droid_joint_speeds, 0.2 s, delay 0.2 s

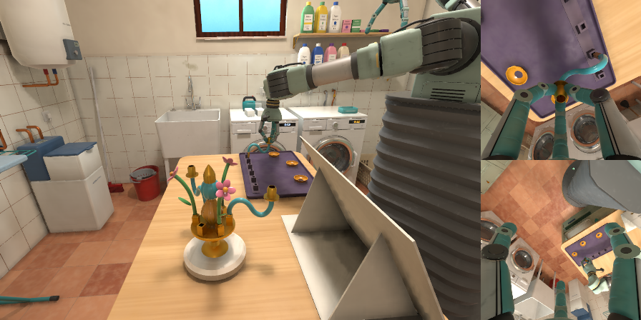R joints 130 30 -81 100 -104 141 115, 362 -127 570, 0 0 -100, 0 100 0, 142, tips 0 -82 147, 71 41 147, -71 41 147. L joints 74 34 -82 71 -139 103 70, 598 267 123, 3 6 -100, 42 91 7, 13, tips 0 14 146, 12 -8 146, -12 -8 146. Torso joints 505. Base. Camera -266 885 452, 82 -44 -38, -48 -88 -2

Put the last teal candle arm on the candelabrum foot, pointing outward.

[0.00, 0.00, 0.00, 0.00, 0.00, 0.00, 0.00, 0.00, 0.000, 0.000, 0.000, 0.000, 0.000, 0.000, 0.000, 0.000, 0.000, 0.00, 0.00, 0.00, 0.01, 0.00, 0.00, 0.00, 0.86, 0.000, 0.000, 0.000, 0.000, 0.000, 0.000, 0.000, 0.000, 0.000, 0.000, 0.000, 0.000, 0.00]
